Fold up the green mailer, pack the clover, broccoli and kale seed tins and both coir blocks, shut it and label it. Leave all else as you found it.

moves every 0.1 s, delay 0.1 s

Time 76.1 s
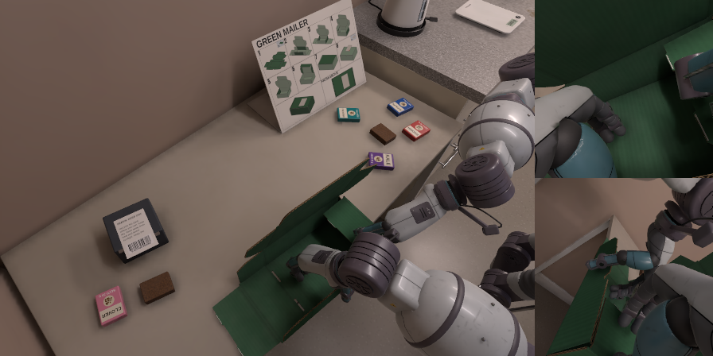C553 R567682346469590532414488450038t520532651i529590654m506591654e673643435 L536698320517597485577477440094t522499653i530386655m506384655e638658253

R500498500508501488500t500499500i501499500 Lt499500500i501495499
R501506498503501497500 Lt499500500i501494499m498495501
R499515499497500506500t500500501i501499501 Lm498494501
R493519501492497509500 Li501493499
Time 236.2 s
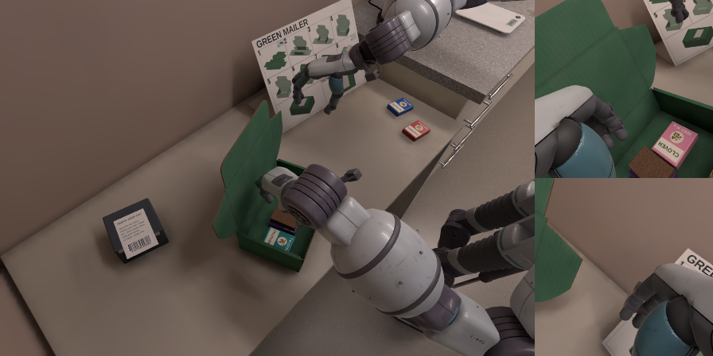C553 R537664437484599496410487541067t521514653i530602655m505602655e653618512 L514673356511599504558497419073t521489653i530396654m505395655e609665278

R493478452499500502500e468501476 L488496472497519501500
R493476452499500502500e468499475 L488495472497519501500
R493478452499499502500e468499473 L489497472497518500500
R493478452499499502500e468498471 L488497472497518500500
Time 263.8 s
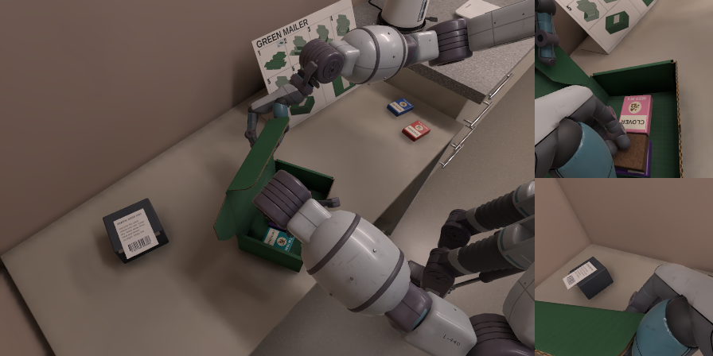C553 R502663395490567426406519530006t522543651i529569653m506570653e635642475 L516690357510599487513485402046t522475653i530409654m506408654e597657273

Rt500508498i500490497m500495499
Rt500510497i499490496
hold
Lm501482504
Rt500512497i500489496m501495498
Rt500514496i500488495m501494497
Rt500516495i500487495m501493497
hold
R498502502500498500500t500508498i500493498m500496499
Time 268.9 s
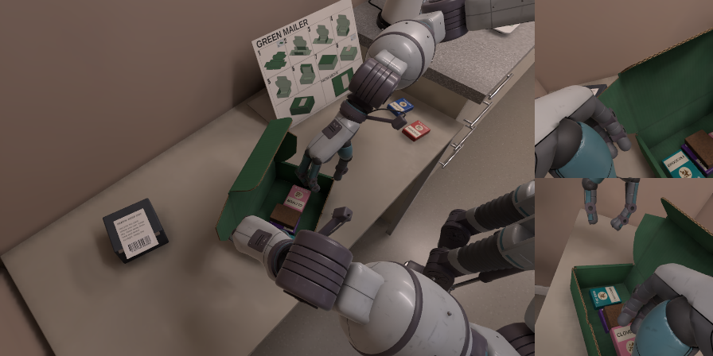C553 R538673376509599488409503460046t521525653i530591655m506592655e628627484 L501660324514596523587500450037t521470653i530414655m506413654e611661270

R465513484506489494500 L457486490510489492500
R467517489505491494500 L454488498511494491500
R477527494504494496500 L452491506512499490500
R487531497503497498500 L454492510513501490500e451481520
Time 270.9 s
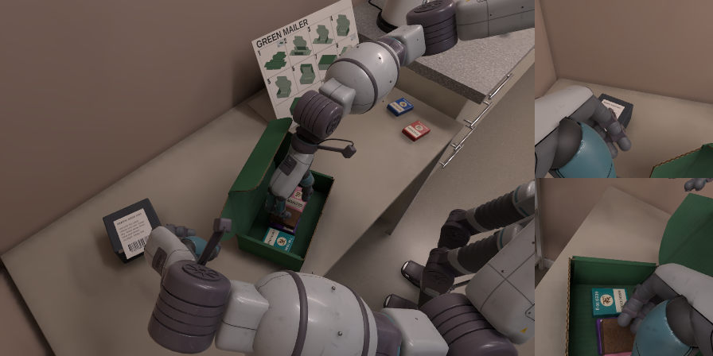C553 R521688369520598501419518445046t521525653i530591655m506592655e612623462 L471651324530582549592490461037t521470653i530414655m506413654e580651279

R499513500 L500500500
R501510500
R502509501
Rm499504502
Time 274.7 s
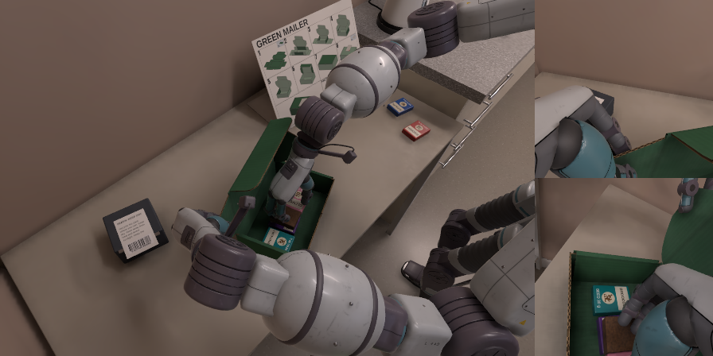C553 R521691368518598501418516445045t521525653i529592655m506590654e613624462 L478660338530582549591490461002t522455653i530435655m506431654e587658284

Lt500496499i500503499m500500499
Rm499518504 Lt501490498i500506498m500500499
Lt501485495i500509496m500502498
Li500509496
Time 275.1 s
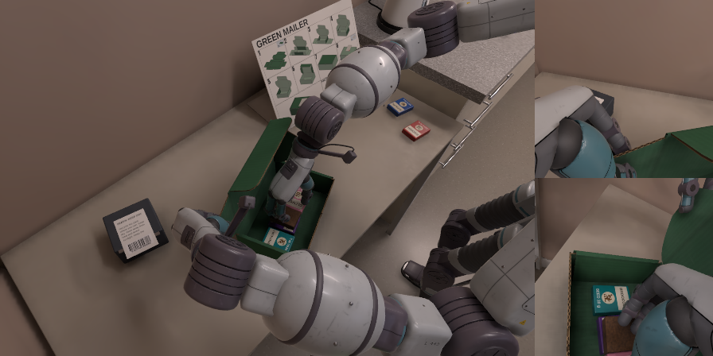C553 R521691368518598501418516445045t521525653i529592655m506590654e613624462 L478660338530582549591489461000t522454653i530435655m506433654e587658285

Rm500518504 Lt501487496i500510496m500504498
hold
Rm500519505 L499501499500499500500
L502501498500492500500
L506500497500485500500
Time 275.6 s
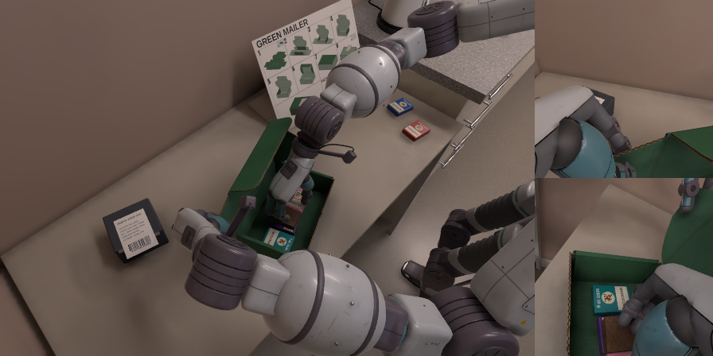C553 R521691368518598501418516445045t521525653i529592655m506590654e613624462 L478660338529582550592490462000t522453653i530435654m505433654e587658284

L509500497500481500500
L510500498500480500500e528519509
Rm499520504 L511500499499480500500e528519511
L512500501499480500500
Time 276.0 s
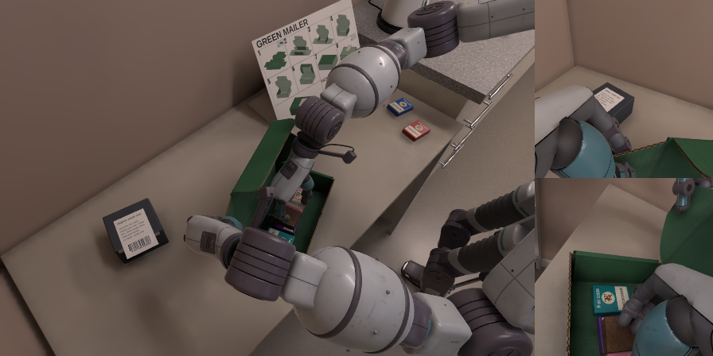C553 R521691368518598501418516445045t521525653i529592655m506590654e613624462 L482660337515582556599490489000t521453653i530436654m505432654e598665286

L514500504499480500500
L516500507500481500500
Rm500521505 L519500513499481500500
L520500517499482500500
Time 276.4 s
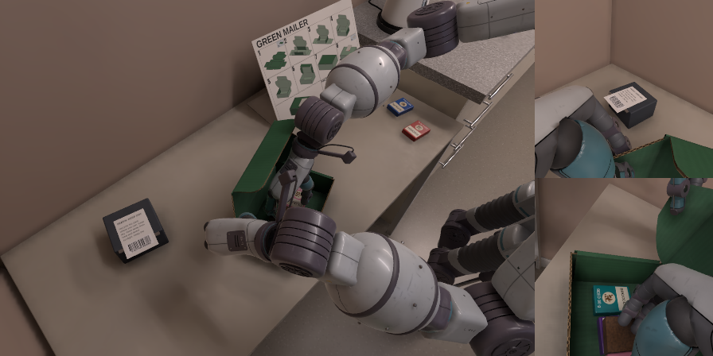C553 R521691368518598502418516445045t521525653i529592655m505590654e613624462 L487660337498582557598490518000t520453653i530434655m505433654e609672292

L513500514500489500500
Rm500522505 L505501508
hold
Rm501522504
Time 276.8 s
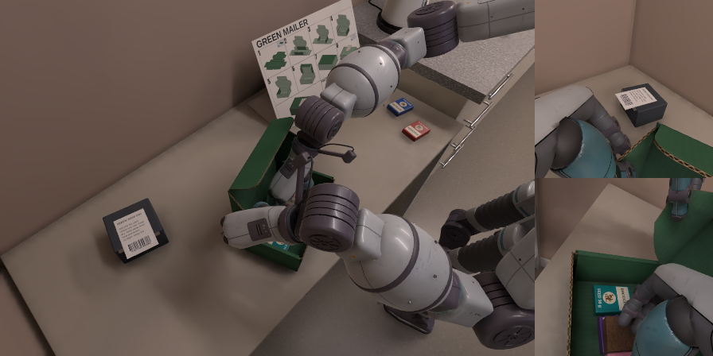C553 R521691369518598502418516445046t521525653i529592655m505591654e613624462 L491659341488582555594491533000t523453653i530431656m506436652e616676298

L500501504500501499500
Lt501490497i499513496
Lt500496499i500505499
Lt500501500i500499500
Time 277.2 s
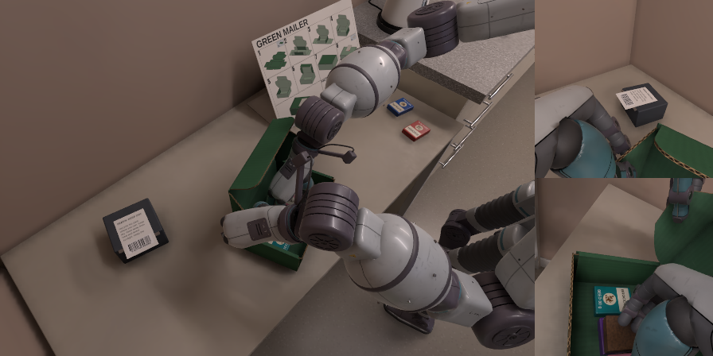C553 R521691368518598502418516445047t521525653i529592655m506594655e613624462 L491659341488583555594491533000t523453653i530431656m506436652e616676298

Rm500518504 L500502503m500499500
Lt500501500i500500499
Rm500517504 Lt500501500i500500499m500498500
Rm500516504 Lt500503500i500499499m500497500
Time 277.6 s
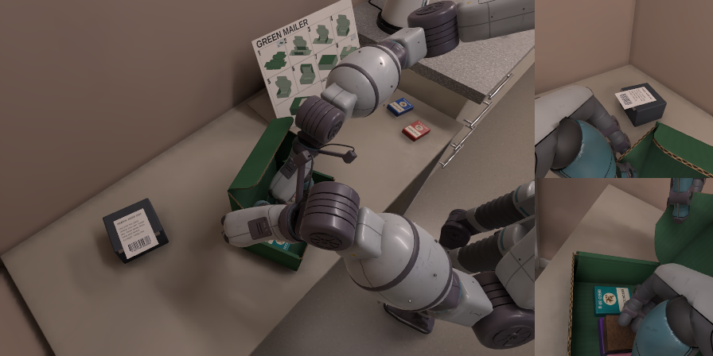C553 R521691368518598501418516445047t521525653i529592655m506594655e613624462 L492659341489583555594491533003t523455653i530428656m506435652e616676298

Lt499506500i500495499m500493501
Rm500515504 Lt499509500i500491499m500489502
Lt499510500i500488498m500486502
Lt499511500i500486498m500486501
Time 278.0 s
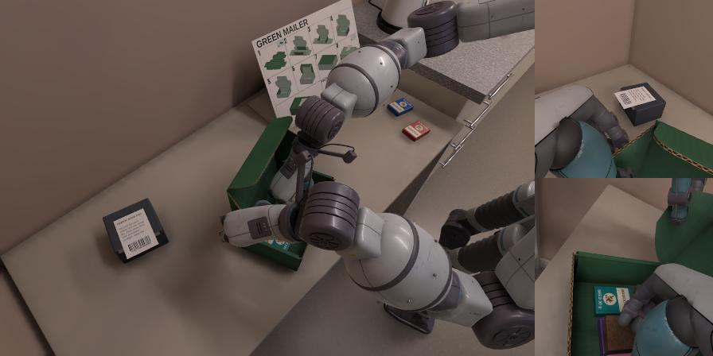C553 R521690368518598501418515445047t521525653i529592655m506594655e613624462 L492659342489583555594491532018t522462653i530421655m506426654e616676298

Rm500514505 Lt500509500i500489499m500485500
Lt500505500i500497501m500488500
Rm500513505 Li500502501m501492500
hold
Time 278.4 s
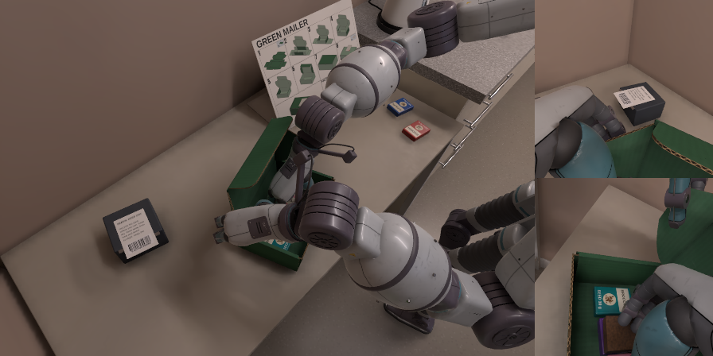C553 R521690368518598501418515445047t521525653i529592655m506593655e613624462 L492659342489583555594490532042t522471653i530409654m506408654e616676298

Rm501513504 Li500503500m500502500
L499501499m500505500
L507501497500502500500i500503500m499506500
Rm500513503 L518501494500504500500
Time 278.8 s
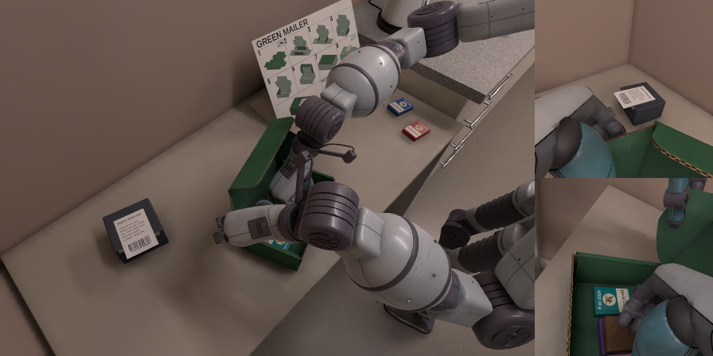C553 R521690368518598501418515445047t521525653i529592655m506593655e613624462 L492659342490583555594490532041t521472653i530411655m506409654e616676298

Rm500512503 L521501497500508500500
L517500504500512499500m500501500
L508500511500515497500i499504500
L501500514500517496500i499506499
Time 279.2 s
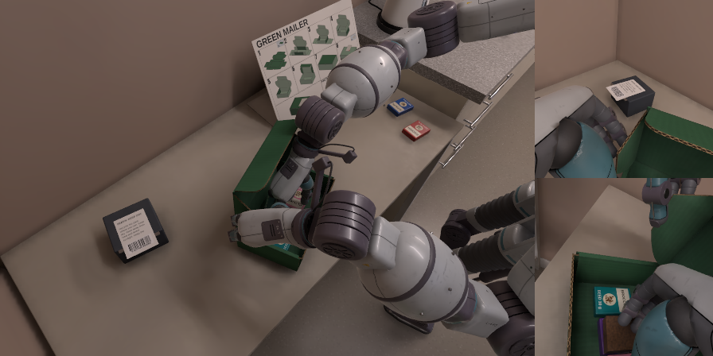C553 R521690368518598501418515445047t521525653i529592655m506593655e613624462 L500659342497583556598490519040t521472653i530410655m505412654e621676294

Rm500511503 L495499515500517494500
L491498516499516493500
L492498511499511495500i501503500
Rm500511503 L496500505500505498500
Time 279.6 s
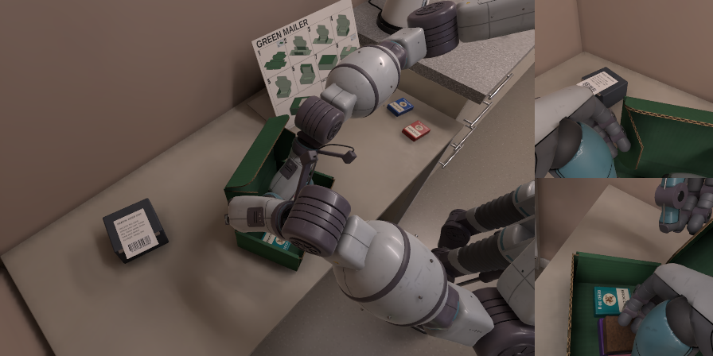C553 R521691368518598501418515445047t521525653i529592655m506592655e613624462 L499658348517583553598483497038t521472653i529415654m506413654e610671288

hold
Rm500511504 Li501499500
Rm500510504 L499501499
L498503486502503503500i501498500
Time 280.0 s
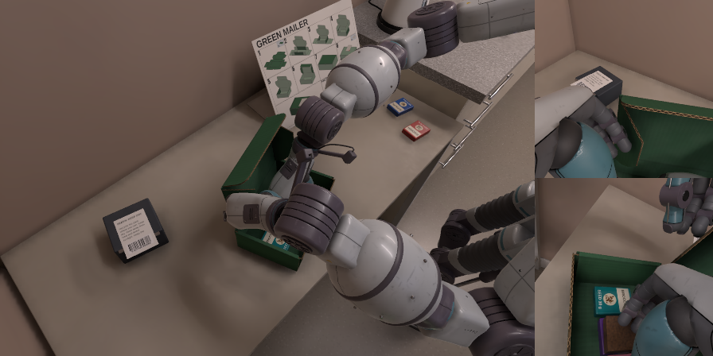C553 R521691368518598501418515445047t521525653i529592655m506593654e613624462 L499658348518583553598482495037t521472653i530415654m506413654e607670288

L498506470504507506500i500498500
Rm500509504 L491507465504512506500i500497500
L480507472502515503500
L469506476501517501500e466480487
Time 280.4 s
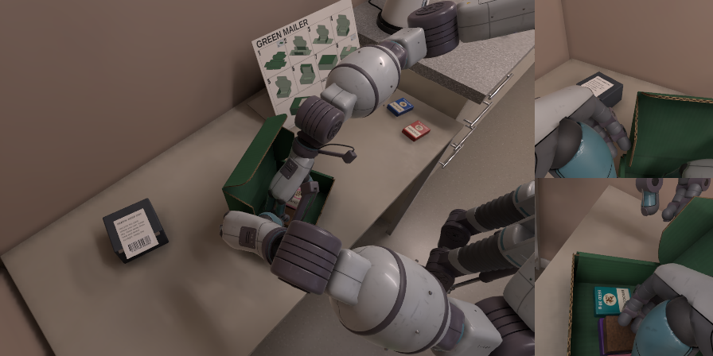C553 R521690368518598501418515445047t521525653i529592655m505593655e613624462 L497659338519582554598490481039t521472653i530413654m506413654e611669283

L465506478500518499500e459476489
Rm501508503 L461503489500517499500
L459501505500514500500
L470501510500509500500
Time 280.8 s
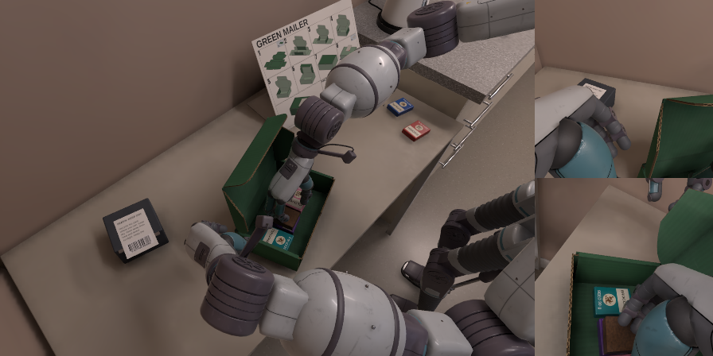C553 R520691368518598501418515445046t521525653i529592655m506592655e613624462 L483661331533581548590489457039t521472653i530412654m506413654e594659279

L487502506
hold
hold
Rm499509504
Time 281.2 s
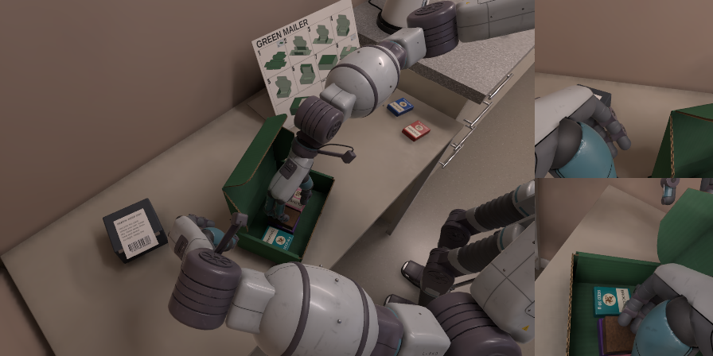C553 R520691368518598501418515445046t521525653i529592655m506592654e613624462 L478661333536581546587489452039t521472653i530412654m506413654e585654281

hold
Rm500508504
L498502501
hold
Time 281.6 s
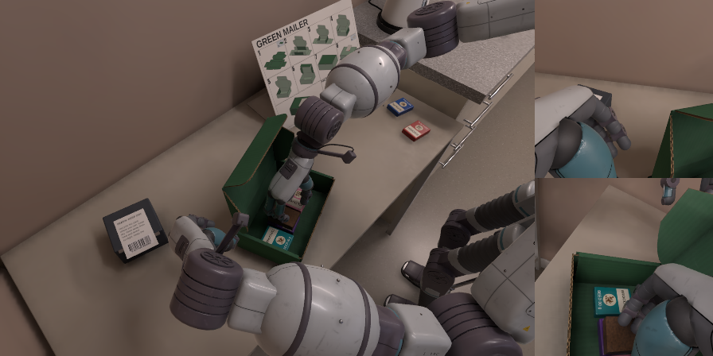C553 R520691368518598501418515445046t521525653i529592655m506592655e613624462 L478661333535581547587489453039t521472653i530412654m506413654e585655281

L499502500
Rm500508503
hold
L500501505500502499500
L502501517501506496500
L504502527501510494500
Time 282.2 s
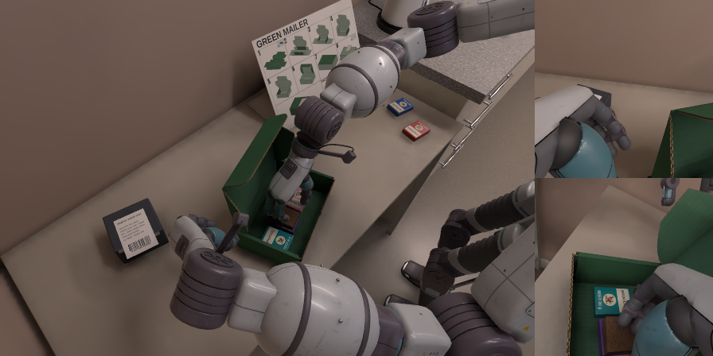C553 R520691368518598501418515445046t521525653i529592655m506592655e613624462 L478661334536581546587489452039t521472653i530412654m506413654e585655281

L505503531502511493500
L508503530503511492500
Rm500507503 L512504528505510493500
L512504526507506494500
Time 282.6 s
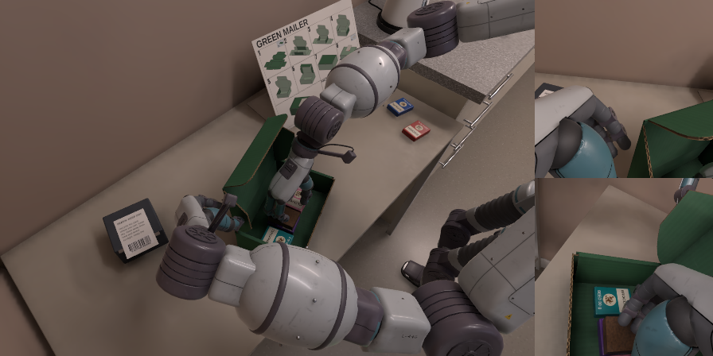C553 R520691368518598501418515445046t521525653i529592655m506592654e613624462 L482662346550576542577482439039t521472653i530412654m506413654e578653286

L508505525507498494500
L504504521506493495500
L501503512503494497500
Lt502499500
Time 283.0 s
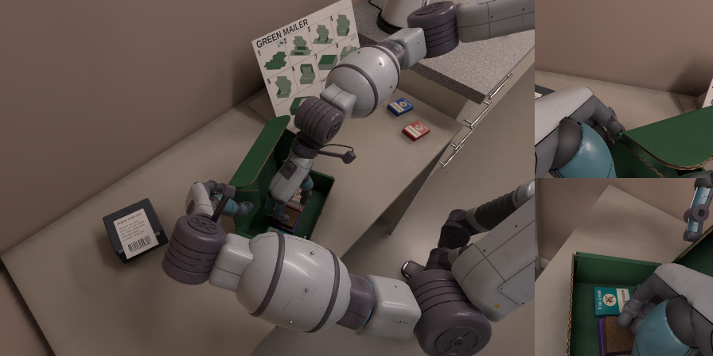C553 R520691368518598501418515445046t521525653i529592655m506591654e613624462 L486663356556567548575482437040t520472653i530412654m506413654e579656292

hold
hold
L500502503500496500500i500502500m500502500
L501501506500493500500t501499500i500504500m500505500
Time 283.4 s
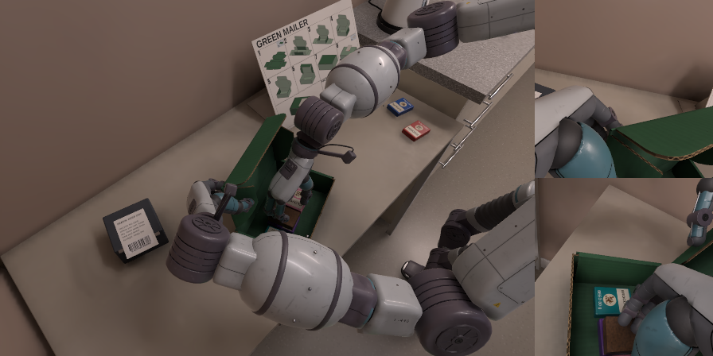C553 R520691368518598501418515445046t521525653i529592655m506592654e613624462 L486663357556567550576482438040t521472653i530412654m506413654e580657293

L502501507499491500500
L502500506499491501500i500504500m500505500
L501501504500494501500i500504500m500505500
Li500504500m500505500
